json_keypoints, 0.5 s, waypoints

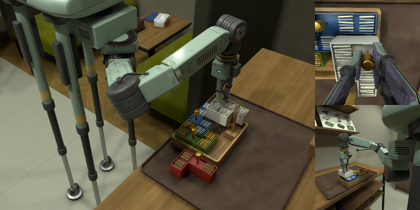R 590 107 992, 2 1 -100, -1 100 1, 16. Base. Camera 933 -673 1653, -47 59 -65, 78 62 0
{"arm": {"points": [587.5, 105.9, 1112.2, 589.9, 88.8, 992.1, 589.6, 124.4, 992.3]}, "base": [0.0, 0.0, 0.000]}

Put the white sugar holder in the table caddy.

{"arm": {"points": [586.4, 102.8, 1099.6, 589.8, 94.2, 979.5, 589.6, 114.2, 979.8]}, "base": [-0.1, -0.1, 0.000]}
